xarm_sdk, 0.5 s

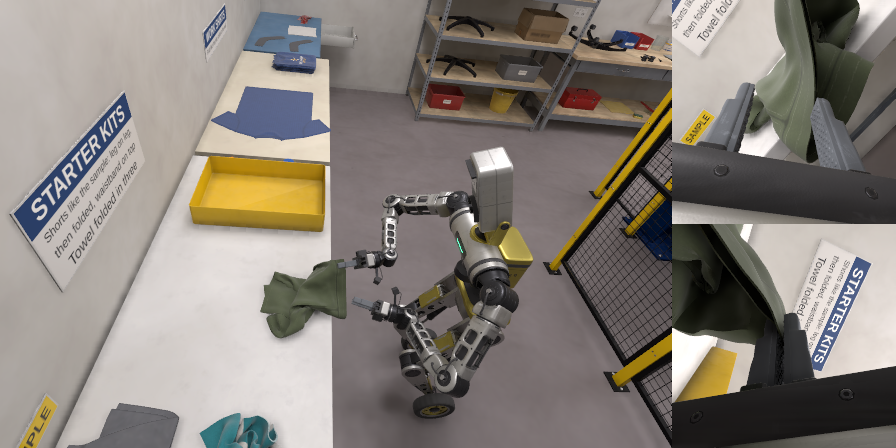R 520 -34 922, 96 27 3, -18 55 81, 3. L 456 73 845, 96 -28 9, -5 -46 -89, 49. Base. Camera 687 883 2010, -10 -72 -68, -99 4 11
right.set_servo_cartesian([519.6, -33.6, 921.9, 88.2, 35.6, 104.8])
right.set_gripper_position(25)
left.set_servo_cartesian([456.0, 73.1, 844.6, -84.4, -27.0, -108.8])
left.set_gripper_position(377)
base.move(0.0, 0.0, 0.0)

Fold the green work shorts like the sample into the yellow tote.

right.set_servo_cartesian([520.1, -14.0, 951.0, 87.4, 48.2, 103.6])
right.set_gripper_position(2)
left.set_servo_cartesian([452.9, 82.0, 847.0, -84.5, -42.1, -109.9])
base.move(0.1, 0.0, 0.0)
